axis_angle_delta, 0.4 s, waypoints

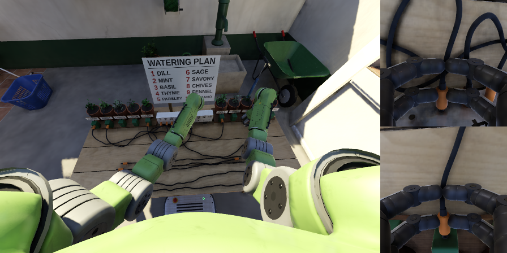R 543 -428 43, -4 -5 -100, 2 100 -5, 0, tips 19 -8 131, 18 7 130, -18 11 129, -18 -11 129. L 542 21 41, -1 31 -95, -1 95 31, 0, tips 19 8 131, 18 -6 131, -18 -13 129, -18 10 129. Base. Camera 101 -7 762, 53 -3 -85, -6 -100 0

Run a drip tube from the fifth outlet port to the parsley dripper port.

right position: 0.2 0.0 0.1; rotation: -0.45 -0.63 -0.63 0.1; thumb: 0.0 2.0 -1.7; index: 0.0 -2.9 -2.6; middle: 0.0 -2.7 -2.2; ring: 0.0 2.8 -2.2
left position: 0.2 0.0 -0.1; rotation: -0.06 0.56 0.83 0.2; thumb: 0.0 -2.0 -1.7; index: 0.0 2.9 -2.6; middle: 0.0 2.8 -2.1; ring: 0.0 -2.7 -2.1
base: 0.0 0.0 0.0
